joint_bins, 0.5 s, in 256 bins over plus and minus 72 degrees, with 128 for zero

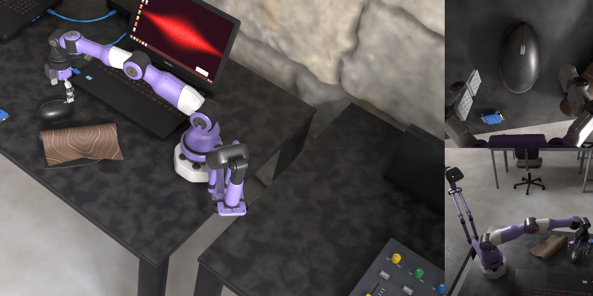R joints 30 62 36 1 82 -63, 400 -237 813, 0 0 -100, -53 85 0, 82. Camera 287 1290 2234, -18 -66 -73, -98 13 12

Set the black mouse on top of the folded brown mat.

124 144 115 126 124 138 255
